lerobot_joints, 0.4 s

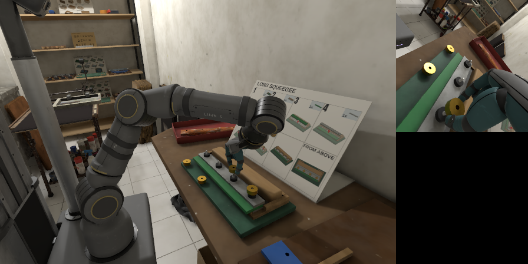R joints -21 27 -58 81 51 109 -129, 432 -48 942, 0 0 -100, -10 99 0, 12, tips 13 22 104, 13 56 105, 6 37 54. Torso joints 386. Base. Camera 204 -505 1280, 24 88 -40, 96 -29 -5
{"j1.pos": -21.2, "j2.pos": 27.3, "j3.pos": -58.2, "j4.pos": 81.4, "j5.pos": 51.2, "j6.pos": 108.8, "j7.pos": -128.9, "grip.pos": 15, "thumb_x.pos": 12.9, "thumb_y.pos": 21.9, "thumb_z.pos": 104.3, "index_x.pos": 12.8, "index_y.pos": 56.2, "index_z.pos": 104.8, "middle_x.pos": 5.6, "middle_y.pos": 36.7, "middle_z.pos": 54.3, "t1.pos": 386.2, "forward.pos": 0.0, "left.pos": 0.0, "turn_left.pos": 0.0}

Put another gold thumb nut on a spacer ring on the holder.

{"j1.pos": -21.0, "j2.pos": 27.7, "j3.pos": -58.0, "j4.pos": 81.6, "j5.pos": 51.2, "j6.pos": 108.5, "j7.pos": -129.3, "grip.pos": 0, "thumb_x.pos": 13.5, "thumb_y.pos": 29.9, "thumb_z.pos": 102.5, "index_x.pos": 13.9, "index_y.pos": 48.4, "index_z.pos": 102.9, "middle_x.pos": 5.5, "middle_y.pos": 37.2, "middle_z.pos": 53.5, "t1.pos": 386.2, "forward.pos": -0.2, "left.pos": -0.1, "turn_left.pos": 0.0}
